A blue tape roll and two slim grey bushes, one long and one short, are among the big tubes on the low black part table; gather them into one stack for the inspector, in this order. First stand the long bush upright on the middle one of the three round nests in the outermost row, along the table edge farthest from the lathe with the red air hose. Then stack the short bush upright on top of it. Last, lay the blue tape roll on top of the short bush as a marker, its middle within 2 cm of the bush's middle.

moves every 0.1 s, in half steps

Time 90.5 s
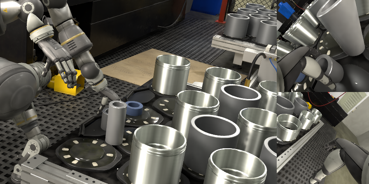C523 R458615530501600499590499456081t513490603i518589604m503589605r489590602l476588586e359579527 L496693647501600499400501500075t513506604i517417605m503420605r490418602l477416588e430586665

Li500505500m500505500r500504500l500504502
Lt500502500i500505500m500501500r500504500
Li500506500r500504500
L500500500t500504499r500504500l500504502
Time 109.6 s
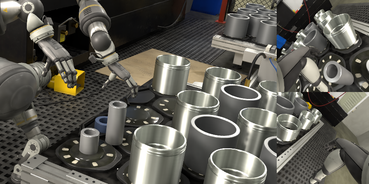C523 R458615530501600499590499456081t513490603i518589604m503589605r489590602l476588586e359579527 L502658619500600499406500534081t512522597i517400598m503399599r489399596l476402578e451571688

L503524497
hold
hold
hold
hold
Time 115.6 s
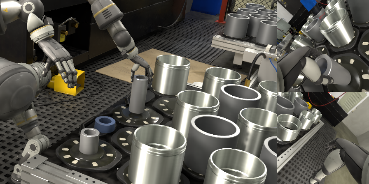C523 R458615530501600499590499457081t513490603i518589604m503589605r489590602l476588586e359579527 L524668685501600499401501486057t512494605i519425605m503424605r489429602l477430592e451565697

hold
hold
hold
L498494499
hold
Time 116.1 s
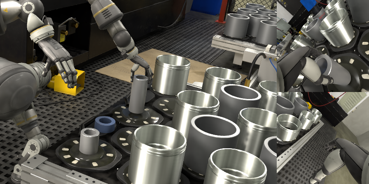C523 R458615530501600499590499457081t513490603i518589604m503589605r489590602l476588586e359579527 L524668685501600499401501486057t512494605i519425605m503424605r489429602l477430592e451565697

hold
Li497529495r502509499
hold
hold
L500498500
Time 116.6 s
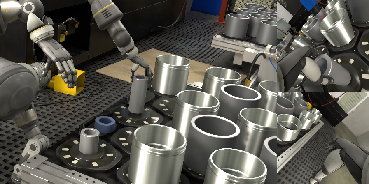C523 R458615530501600499590499457081t513490603i518589604m503589605r489590602l476588586e359579527 L524668685501600499401501486057t512494605i518425605m503424605r489429602l477430592e451565697

L501500498
L501502498498500499500
L501504498
L498506499
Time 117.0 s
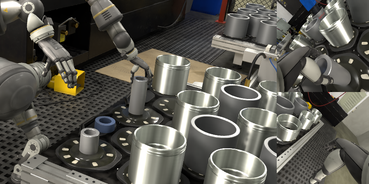C523 R458615530501600499590499457081t513490603i518589604m503589605r489590602l476588586e359579527 L524669685501600498401501486057t513494605i518425605m503424605r489429602l477430592e451566695

L498504499
L501504498
L502502501
L499504502
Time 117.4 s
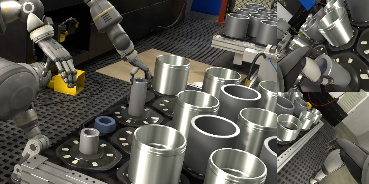C523 R458615530501600499590499457081t513490603i518589604m503589605r489590602l476588586e359579527 L524671685501600498401501486057t512494605i518425605m503424605r490429602l477430592e451567693

L499508502
L500494500
Lt502453486i498528496m502514498r501508500
hold
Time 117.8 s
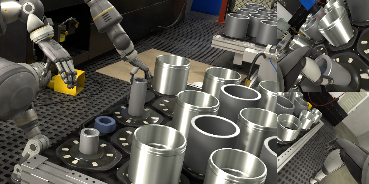C523 R458615530501600499590499457081t513490603i518589604m503589605r489590602l476588586e359579528 L524671685501600498401501486057t512495605i518426605m503425605r490429602l477430592e451567694

L500496500
hold
hold
L500502500t501463492i498521498m501511499r501506500
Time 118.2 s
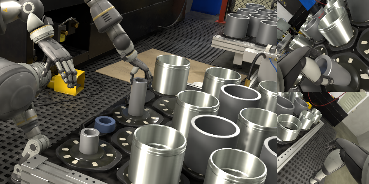C523 R458615530501600499590499457081t513490603i518589604m503589605r489590602l476588586e359579527 L524671685501600498401501486057t512495605i518426605m503424606r489429602l477430592e451567694

L500504500t500487500i499507500m501504500r500502500
Lt500501500i500499500m500499500r500499500
Ll500499500
Lt500499500i500499500m500498500r500498500l500498500
